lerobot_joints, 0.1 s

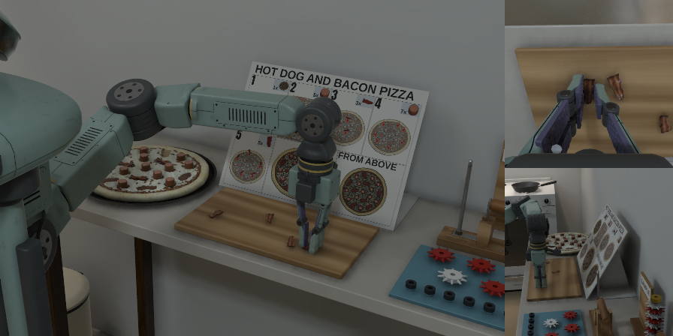R joints -4 111 87 89 69 93 -83, 619 -370 34, 0 0 -100, 6 100 0, 14. Torso joints 564. Camera -501 -775 711, 82 39 -41, 44 -90 3
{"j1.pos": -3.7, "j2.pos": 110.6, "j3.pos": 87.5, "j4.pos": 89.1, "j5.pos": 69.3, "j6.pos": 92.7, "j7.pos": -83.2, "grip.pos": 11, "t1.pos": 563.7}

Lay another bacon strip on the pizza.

{"j1.pos": -4.3, "j2.pos": 112.3, "j3.pos": 85.9, "j4.pos": 88.2, "j5.pos": 67.7, "j6.pos": 94.6, "j7.pos": -82.4, "grip.pos": 8, "t1.pos": 563.7}
